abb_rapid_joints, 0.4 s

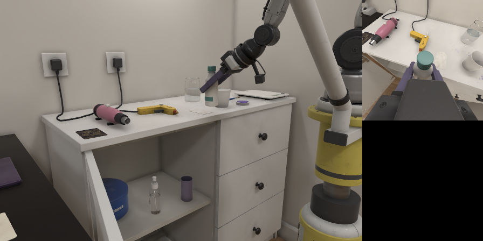R joints -15 -16 54 123 2 -31 -1, 379 98 472, 74 18 -64, 24 -97 0, 40. Camera -240 711 583, 75 -61 -24, -63 -78 -1
MoveAbsJ [-15.1,-15.7,54.0,122.8,2.1,-31.1,-1.2], vmax, fine, tool0;
g_MoveTo 40.2;

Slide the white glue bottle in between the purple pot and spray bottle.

MoveAbsJ [-19.5,-2.8,68.7,114.9,5.7,-50.8,-0.2], vmax, fine, tool0;
g_MoveTo 30.3;
